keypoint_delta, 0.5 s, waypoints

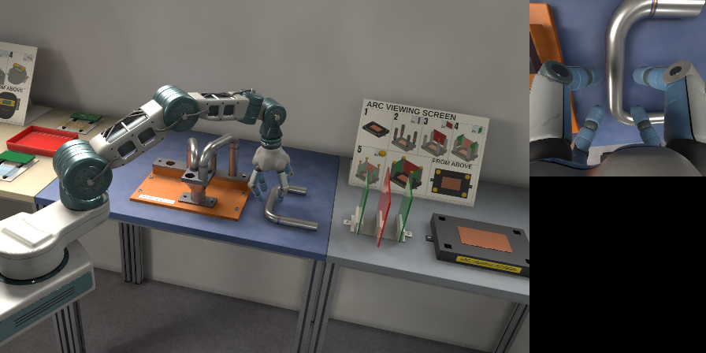R 93 781 1253, 10 99 -2, 56 -8 -83, 60, tips 0 -39 157, 40 0 158, 0 40 157, -40 0 157. Base. Camera 1695, 5 50 86, 100 -9 0

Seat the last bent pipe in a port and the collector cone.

R499534501498499508503500500t500499500i500500500m500500500r499500499 B500500500
